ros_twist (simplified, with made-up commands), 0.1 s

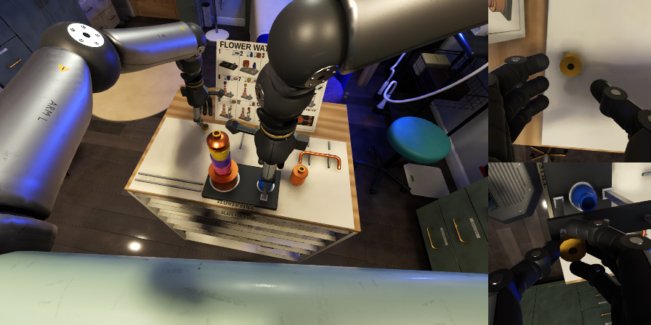R 377 -47 1106, 10 -3 -99, 97 -21 10, 20, tips 0 -17 145, 23 6 144, 0 21 148, -23 6 144. L 692 190 934, 0 0 -100, -100 8 0, 40, tips 0 30 145, 23 -28 147, 0 -28 146, -23 -28 147. Base. Head 3 58. Camera 126 3 1515, 53 2 -85, 5 -100 0

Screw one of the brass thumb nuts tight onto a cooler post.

right_twist: {linear: {x: -0.017, y: 0.005, z: -0.019}, angular: {x: -0.05, y: -0.04, z: 0.00}}
right_gripper: {position: 0.006}
right_thumb: {thumb_x: 0.000, thumb_y: 0.000, thumb_z: 0.000}
right_index: {index_x: 0.000, index_y: 0.000, index_z: 0.000}
right_middle: {middle_x: 0.000, middle_y: 0.000, middle_z: 0.000}
right_ring: {ring_x: 0.000, ring_y: 0.000, ring_z: 0.000}
left_twist: {linear: {x: 0.000, y: 0.000, z: 0.000}, angular: {x: 0.00, y: 0.00, z: 0.00}}
left_gripper: {position: 0.040}
left_thumb: {thumb_x: 0.000, thumb_y: 0.000, thumb_z: 0.000}
left_index: {index_x: 0.000, index_y: 0.000, index_z: 0.000}
left_middle: {middle_x: 0.000, middle_y: 0.000, middle_z: 0.000}
left_ring: {ring_x: 0.000, ring_y: 0.000, ring_z: 0.000}
cmd_vel: {linear: {x: 0.000, y: 0.000}, angular: {z: 0.00}}
head: {pan: 0.00, tilt: 0.00}
